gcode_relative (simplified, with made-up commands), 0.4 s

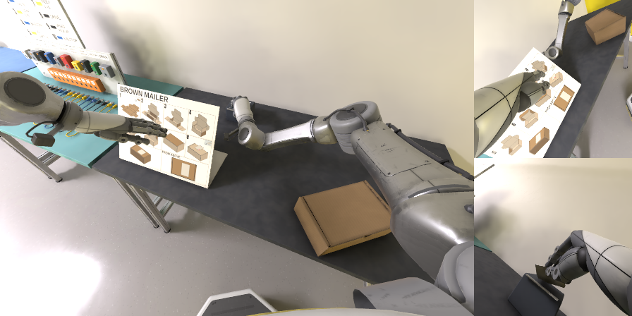R 864 -116 974, 85 3 -53, 53 2 85, 0, tips 18 44 134, 25 56 135, 6 56 136, -11 52 131. L 538 234 1064, 0 0 -100, -47 88 0, 39, tips 30 -104 101, 29 -155 105, 5 -165 110, -19 -156 105. Base. Camera 134 -11 1452, 66 -10 -75, -15 -99 0

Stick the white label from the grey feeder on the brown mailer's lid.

T1 G91 G1 X-26.3 Y-16.0 Z46.7 A0.0 B0.0 C0.0 S0.4
T1 M100 (ring) 0.0 -1.5 -0.3
T2 G91 G1 X0.4 Y0.0 Z-0.2 A0.0 B0.0 C0.0 S38.9
